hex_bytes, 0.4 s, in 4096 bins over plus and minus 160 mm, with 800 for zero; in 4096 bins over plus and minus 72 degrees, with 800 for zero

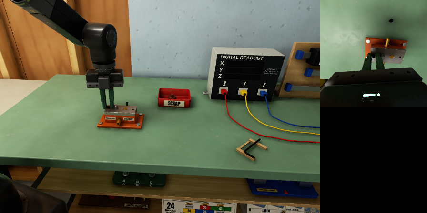R -170 349 626, -1 100 -1, 99 1 11, 13. Camera 415, 1 49 87, 100 -2 0

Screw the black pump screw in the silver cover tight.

7FD7FC8047F780A7FFED4
